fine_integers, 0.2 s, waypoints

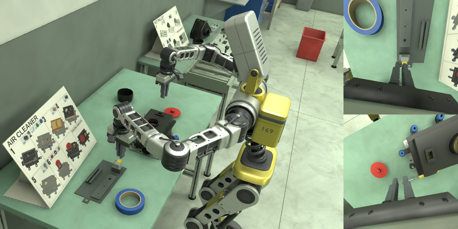R 444 -46 177, 0 0 -100, 14 99 0, 15. L 453 366 106, 0 1 -100, 98 -20 0, 7. Base. Camera -61 1363 1075, 25 -79 -56, -92 -38 11
44449,-4604,17736,-2184,-31313,10,1456,45291,36586,10597,-24314,-19866,-94,729,0,0,0

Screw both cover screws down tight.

44377,-2451,16619,2454,-31288,-54,1456,45003,31744,12096,-23056,-21303,67,0,5,0,0
